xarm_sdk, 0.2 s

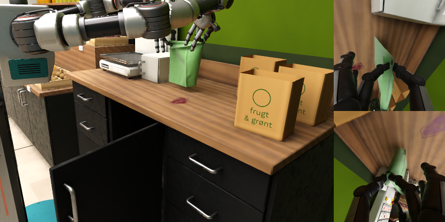R 771 -191 1160, 32 50 -81, -93 2 -36, 0, tips 0 -13 146, 23 77 145, 0 4 148, -23 78 145. L 729 27 1123, 43 -8 -90, 88 24 41, 0, tips 0 13 146, 23 -82 143, 0 -3 148, -23 -82 143. Base. Camera 6 -1209 1264, 47 82 -34, 87 -49 2
right.set_servo_cartesian([771.5, -191.2, 1160.0, -156.1, 28.2, -79.6])
right.set_gripper_position(0)
right.move_thumb(0.0, -13.0, 145.6)
right.move_index(23.0, 77.4, 144.9)
right.move_middle(0.0, 3.5, 147.7)
right.move_ring(-23.0, 77.9, 145.2)
left.set_servo_cartesian([729.1, 26.7, 1122.9, 155.7, 10.0, 100.8])
left.set_gripper_position(0)
left.move_thumb(0.0, 13.5, 145.6)
left.move_index(23.0, -82.3, 143.1)
left.move_middle(0.0, -3.4, 147.8)
left.move_ring(-23.0, -82.1, 143.3)
base.move(0.0, 0.0, 0.0)

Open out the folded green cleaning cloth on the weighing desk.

right.set_servo_cartesian([771.5, -191.4, 1160.1, -156.1, 28.1, -79.6])
right.move_thumb(0.0, 0.6, 139.6)
right.move_index(23.0, 77.8, 144.7)
right.move_middle(0.0, -17.4, 136.6)
right.move_ring(-23.0, 78.0, 145.0)
left.set_servo_cartesian([729.1, 26.9, 1122.9, 155.7, 9.9, 100.9])
left.move_thumb(0.0, 5.5, 142.6)
left.move_index(23.0, -81.7, 142.7)
left.move_middle(0.0, 8.6, 141.9)
left.move_ring(-23.0, -81.5, 143.2)
